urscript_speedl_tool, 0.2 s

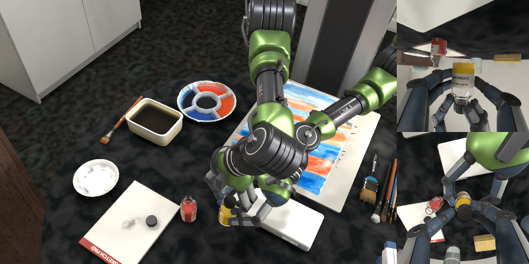R 65 693 415, 0 100 0, 79 0 -61, 28, tips 0 -23 145, 12 21 147, -12 22 146. L 69 739 415, -87 34 -34, 37 0 -93, 31, tips 0 25 144, 12 -24 146, -12 -23 145. Camera 835, 0 75 66, 100 0 0

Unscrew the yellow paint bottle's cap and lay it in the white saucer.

speedl(in_tool([0.000, 0.000, 0.000, 0.00, 0.00, 0.00]), a=5) # right
rq_move(216) # right
set_thumb([0.000, 0.012, 0.000]) # right
set_index([0.000, -0.012, 0.000]) # right
set_middle([0.000, -0.011, 0.000]) # right
speedl(in_tool([0.000, 0.000, 0.000, 0.00, 0.00, 0.00]), a=5) # left
rq_move(222) # left
set_thumb([0.000, 0.000, 0.000]) # left
set_index([0.000, 0.000, 0.000]) # left
set_middle([0.000, 0.000, 0.000]) # left
